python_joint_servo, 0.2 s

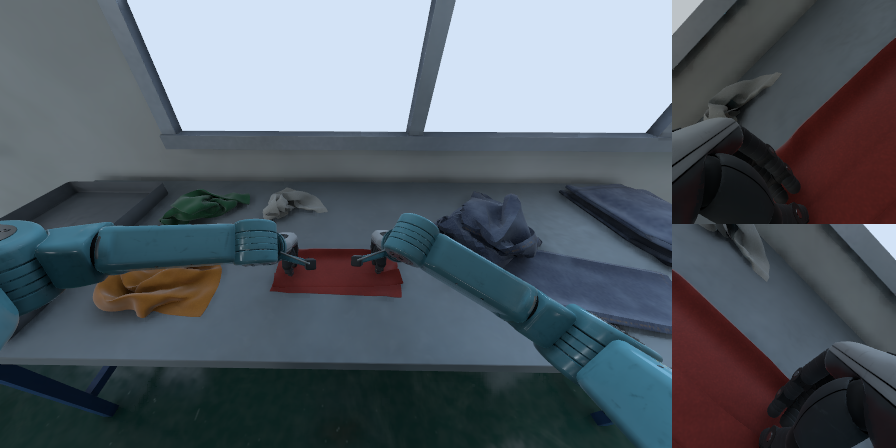R joints 63 26 -57 108 24 -92 59, 566 -106 23, 2 0 -100, 100 0 2, 10, tips 15 34 125, 21 59 125, 4 60 125. L joints 95 35 -98 110 41 -75 85, 560 112 21, 2 0 -100, -100 1 -2, 11, tips 15 -34 124, 21 -60 125, 4 -60 125. Torso joints 205. Base. Head 0 40. Camera 198 0 467, 77 0 -64, 0 -100 0
right.servo_j([1.096, 0.460, -0.997, 1.887, 0.421, -1.603, 1.022])
right.gripper.move(0.010)
right.move_thumb(0.015, 0.034, 0.125)
right.move_index(0.021, 0.059, 0.125)
right.move_middle(0.004, 0.060, 0.125)
left.servo_j([1.658, 0.603, -1.702, 1.918, 0.721, -1.301, 1.476])
left.gripper.move(0.011)
left.move_thumb(0.015, -0.034, 0.124)
left.move_index(0.021, -0.060, 0.125)
left.move_middle(0.004, -0.060, 0.125)
torso.move(0.205)
base.move(0.000, 0.000, 0.000)
head.move(0.000, 0.699)

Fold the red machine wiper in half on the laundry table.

right.servo_j([1.084, 0.463, -1.003, 1.885, 0.409, -1.590, 1.026])
right.gripper.move(0.016)
right.move_thumb(0.015, 0.031, 0.125)
right.move_index(0.021, 0.063, 0.125)
right.move_middle(0.004, 0.063, 0.125)
left.servo_j([1.663, 0.600, -1.728, 1.918, 0.711, -1.286, 1.496])
left.gripper.move(0.017)
left.move_thumb(0.015, -0.030, 0.124)
left.move_index(0.021, -0.063, 0.125)
left.move_middle(0.004, -0.063, 0.125)
